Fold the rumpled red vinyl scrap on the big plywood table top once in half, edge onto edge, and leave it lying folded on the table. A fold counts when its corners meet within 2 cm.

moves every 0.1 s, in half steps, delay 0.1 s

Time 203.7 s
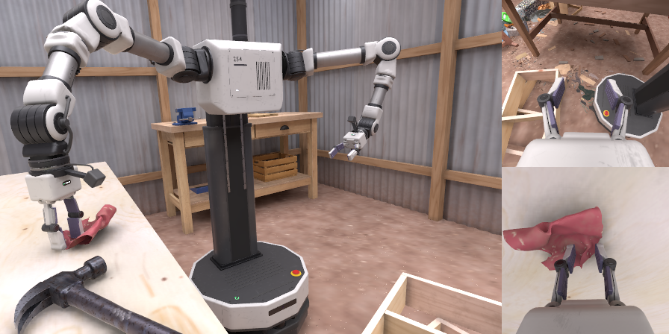C512 R408560387501600503479503402035e409452442 L584557535431543441435500576070e642459579

hold
R497516503504500499490
R497516503504500499490
R497518503502500499507
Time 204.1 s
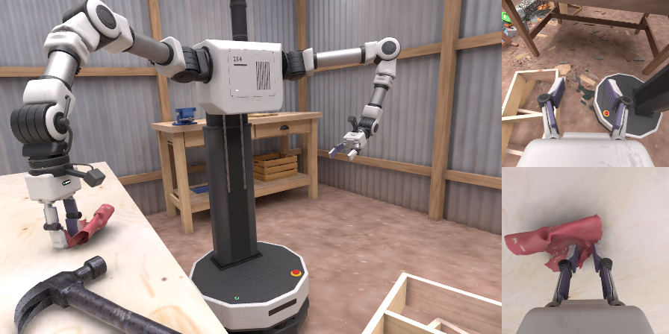C512 R408559387501600503479503402022e409452442 L584557535431543441435500576070e642459579

hold
R497516503502500499497
hold
hold
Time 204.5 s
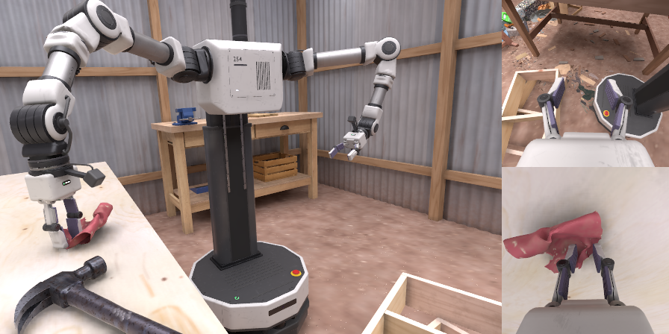C512 R408560387501600503480503402029e409453442 L584557535431543441435500576070e642459579

hold
hold
R498514501502500501495
R498512501
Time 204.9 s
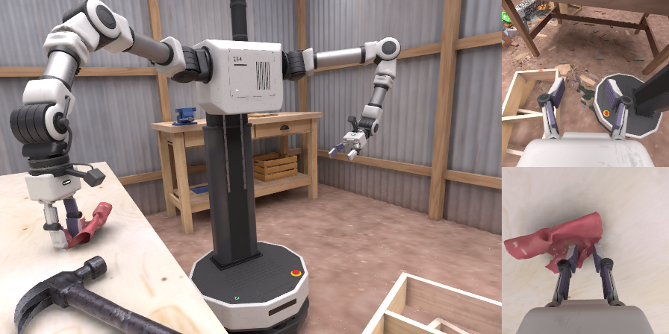C512 R408559387501600503480503402025e409452442 L584557535431543441435500576070e642459579

R497510503
R497506503502500499495
R497502503
R498496501
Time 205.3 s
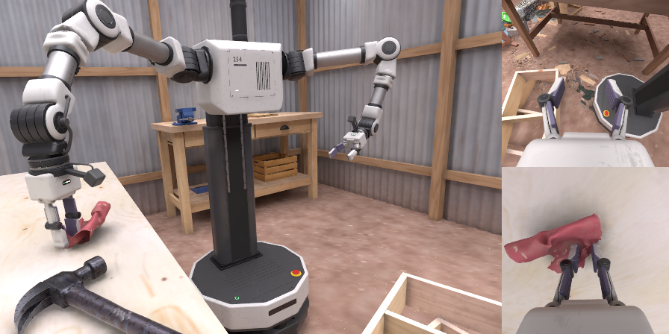C512 R408559387501600504480504402021e409452442 L584557535431543441435500576070e642459579

R498492501
R498490501
hold
R498498501
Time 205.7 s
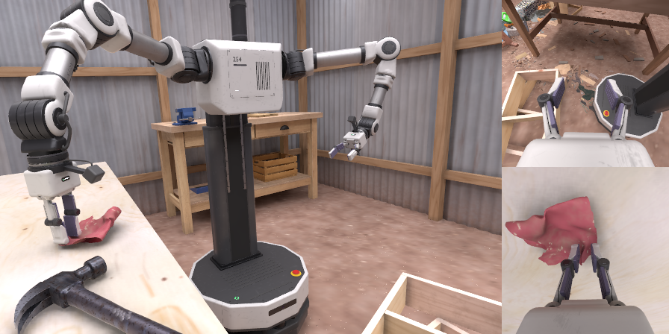C512 R408557387501600504480504402019e408451442 L584557535431543441435500576070e642459579

hold
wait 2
R498490501
R498480501498502501511
R497474503496502501500
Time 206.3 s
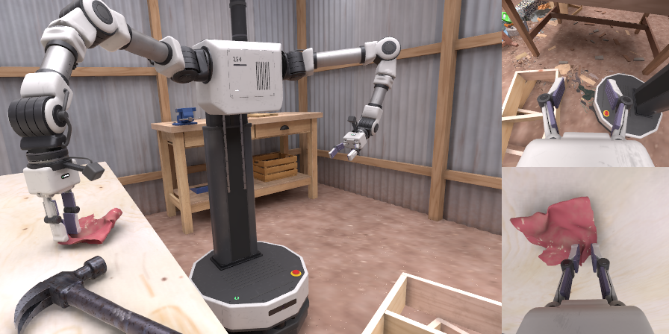C512 R408556387501600504479504402019e408450443 L584557535431543441435500576070e642459579

R497470505496500501524
R494470510496500499500
R492474515496500499512
R490482517498500501500
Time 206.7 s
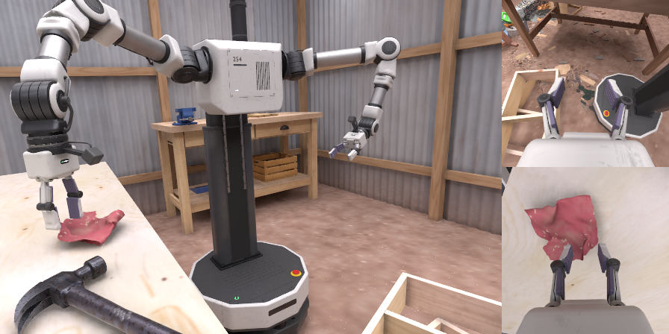C512 R408549388500600500479500402047e402444447 L584557535431543441435500576070e642459579

R492488515
R494494508
hold
hold
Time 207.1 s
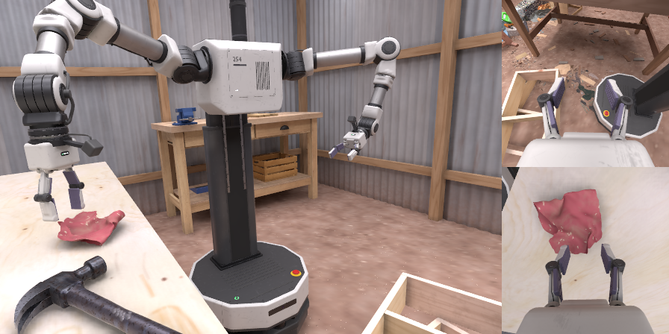C512 R407547391500600500479500402054e396442450 L584557535431543441435500576070e642459579

hold
hold
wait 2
L498502501
Re497504503 L498506501e501508502
